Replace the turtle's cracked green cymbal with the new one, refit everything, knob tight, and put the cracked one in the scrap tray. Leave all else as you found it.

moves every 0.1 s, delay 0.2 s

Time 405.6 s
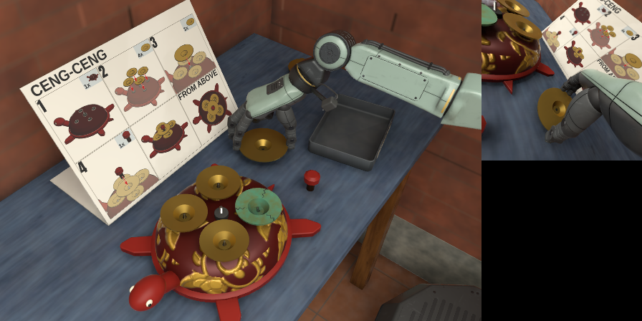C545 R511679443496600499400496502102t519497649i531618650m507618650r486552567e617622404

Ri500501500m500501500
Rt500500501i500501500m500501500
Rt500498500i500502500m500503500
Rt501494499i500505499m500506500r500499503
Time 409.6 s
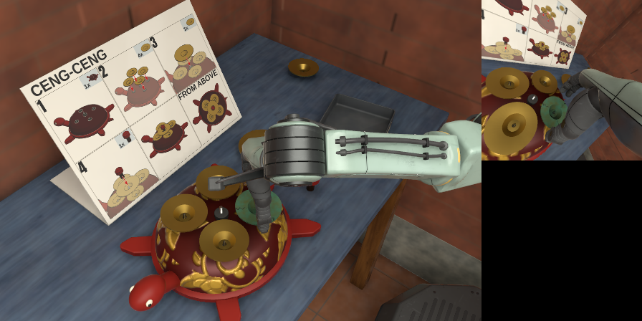C545 R507656383499600503488497599098t520498648i531614650m508615650r486548579e596613374

R500510501
R500505500
R500501500
hold
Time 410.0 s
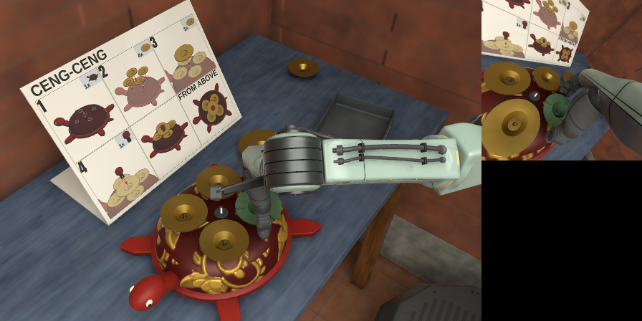C545 R507661383500600503488497599098t520498648i531614650m508615650r486548579e597614375

hold
Rt500504500i500496500m500498500
Rt500508500i500492500m500494500
Rt500511500i500490500m500491500
Rt500512500m500489500
Rt500506500i500494500m500490500
Rt500500501i500498500m500495500
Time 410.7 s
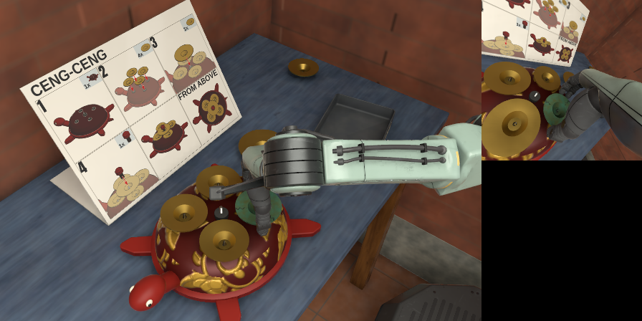C545 R507661383499600503488497599082t520506648i531606650m508608650r486548579e597614375

Rt500506501i500496501m500499500
Rt500514500i499494500m500497499r500501497
Rt501522499i499491500m500494499r500500496
Rm500492499
Ri499490500r500500497
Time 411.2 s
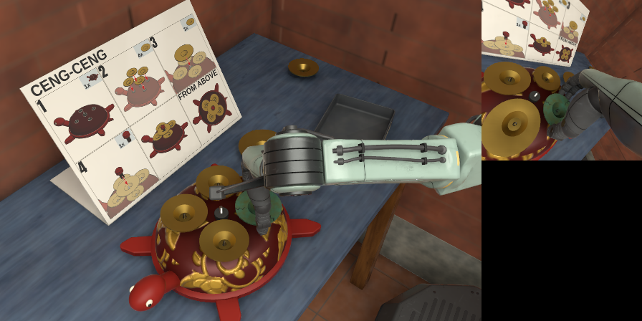C545 R507660383499600503488497599078t520507649i531604650m508604650r486548579e597614375

Rr500500497
R500499500r500500497
R500495500r500501497
R500492500r500501497
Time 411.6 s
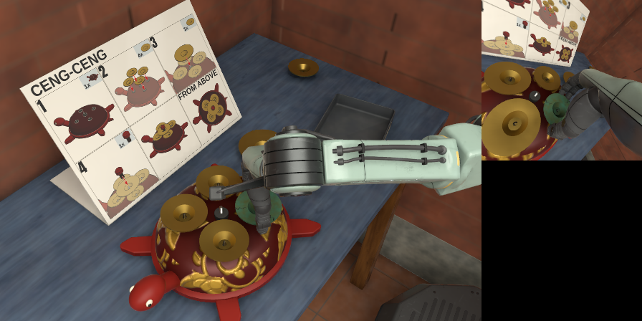C545 R507661383499600503488497599076t520509649i531604650m508604650r486549574e597614375

R500493500
Rr500501497
hold
hold
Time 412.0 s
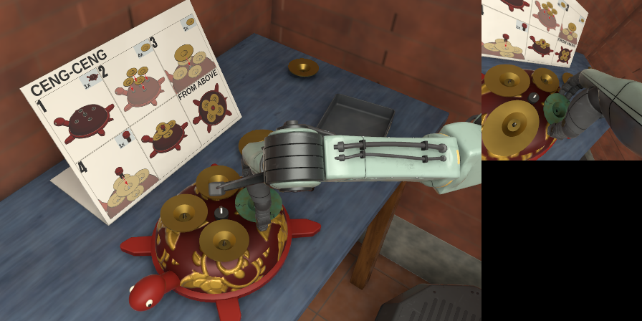C545 R507658383499600503488497599076t520509649i531604650m508604650r486549570e597614375

R501491501r500502498
R503484504
R512485515
R521490527
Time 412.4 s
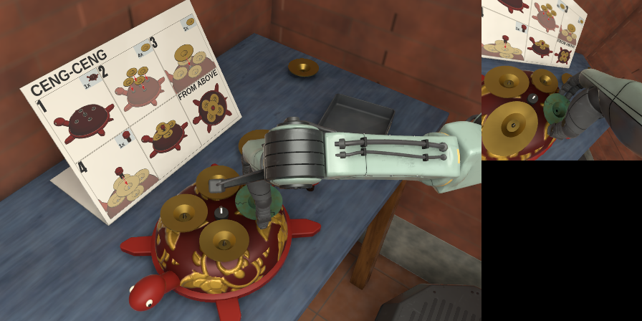C545 R507656383499600503488497599076t520509649i531604650m508604650r486551568e597614375

R528494536500499500500
R531497540
R532502540
R531505539
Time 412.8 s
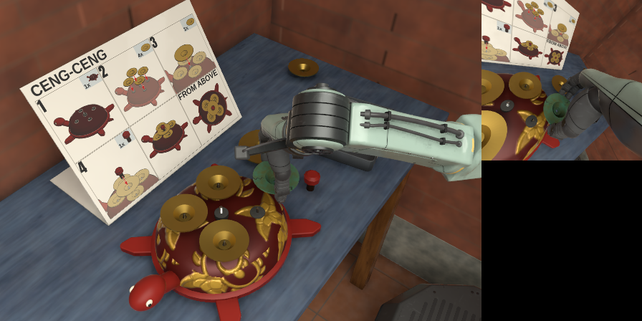C545 R516652396499600503486497599076t520509649i531604650m508604650r486552567e604618379

R531506539
R533507541501499500500
R533508541
R533509541
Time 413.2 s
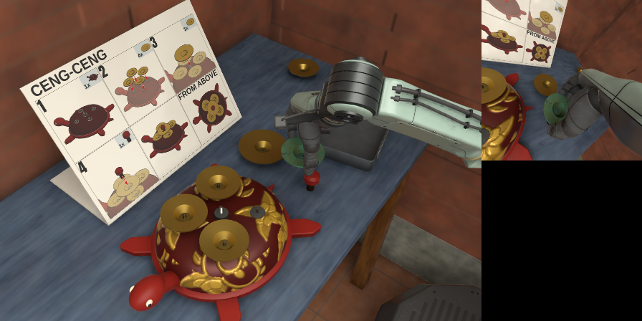C545 R530654414499600502486498599076t520509649i531604650m508604650r486552567e618623386

R532510540
R533511540501500499500
R532513540501499499500
R531516541
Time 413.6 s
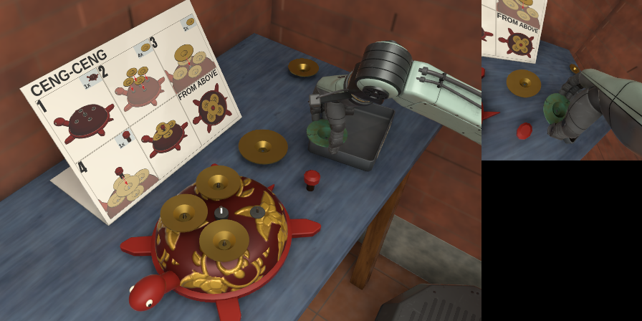C545 R544658432499600502485498599076t520509649i531604650m508604650r486552567e633626389

R531520539
R529523536501500501500
R522526527
R514527518501500500500
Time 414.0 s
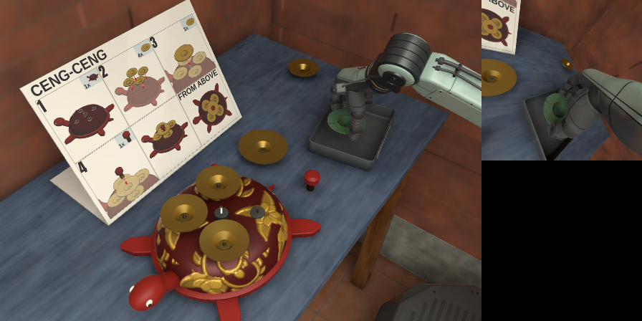C545 R558666449500600502484498599076t520509649i531604650m508604650r486552567e644627388

R506523509
R501516503t500514499i500492500m500494499
R499509500t500505500i500497500m500498500
Rt500499500i500501500m500501500
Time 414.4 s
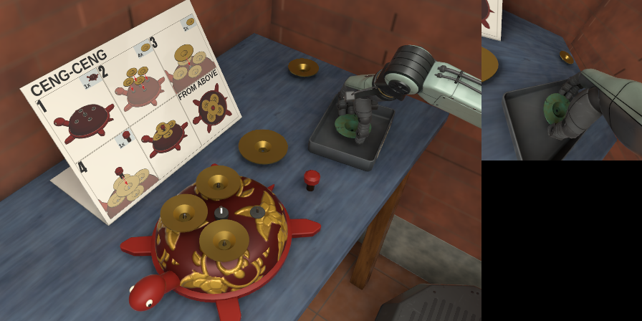C545 R563677456499600502484498599076t520509649i531604650m508604650r486552567e648627386

R500500499
Rt500499500i500501500m500501500
Ri500501500m500501500
Rt500497500i500503500m500503500
Rt500493500i500507500m500506500r500498504
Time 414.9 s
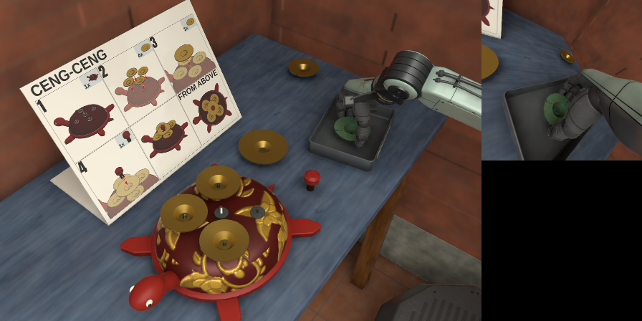C545 R563678456499600503484497599080t520507649i531606650m508606650r486552567e648627386

Rt500493500m500506500r500497507
Rr500497509
Rr500498508
hold
Rr500500503
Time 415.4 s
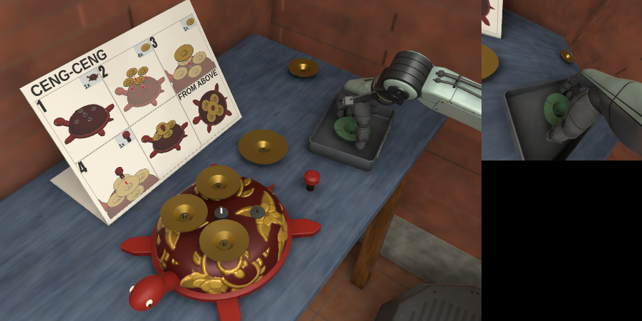C545 R563678456499600503484497599093t519500649i531612650m508612650r486549573e648627386

Rr500500502
hold
hold
R500488500
R500476501
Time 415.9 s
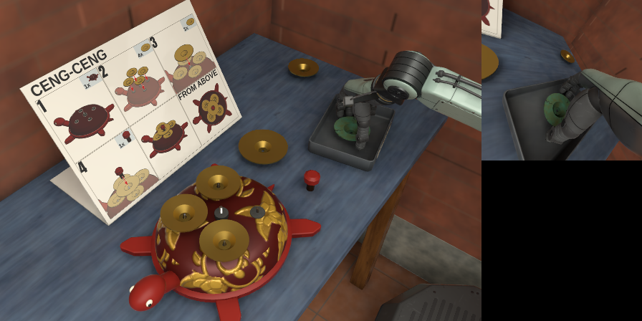C545 R563678456499600503484497599094t519499649i531613650m508612650r486548580e648627386

R499473504
R497476510m500501500
R490482526
R484489542500501500500t500499500i500501500
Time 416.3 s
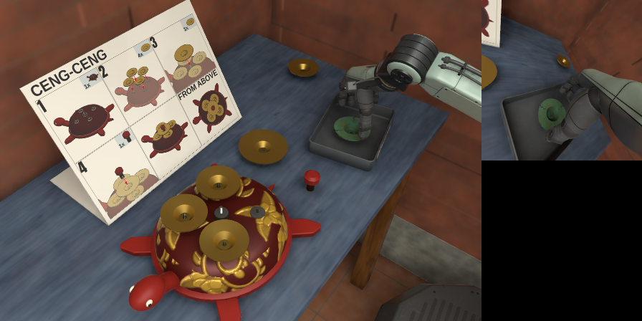C545 R563669457499600503484497599094t519499649i531613650m508612650r486548580e647627387

R480493555m500501500
R479496561500501500500m500501500
R479500562
R480503561501501500500t500499500i500501500m500501500
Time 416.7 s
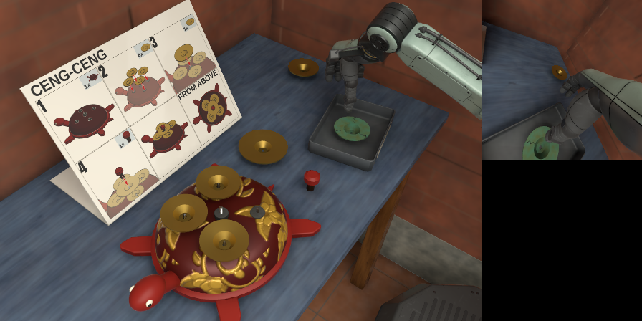C545 R556664477499600502485498599096t519498649i531613650m508613650r486548580e635626395

R480505559
R479506556502501501500
R481509550
R484512545501501500500
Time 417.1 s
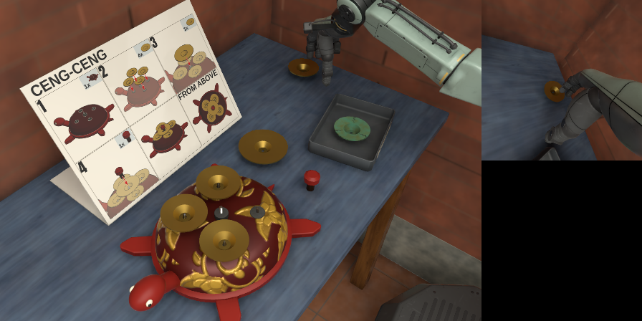C545 R547666503500600502486498599098t519497649i531614650m508614650r486548580e618620413

R489515532
R494517516502501501500
R498513504
R499505499
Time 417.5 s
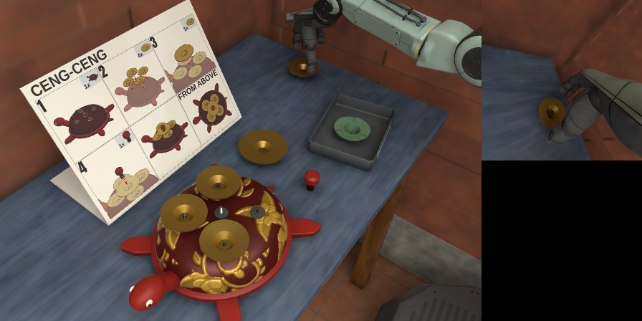C545 R541672520500600502487498599098t519497649i531614650m508614650r486548580e608611428

hold
R500501499500500500500
hold
R501504500
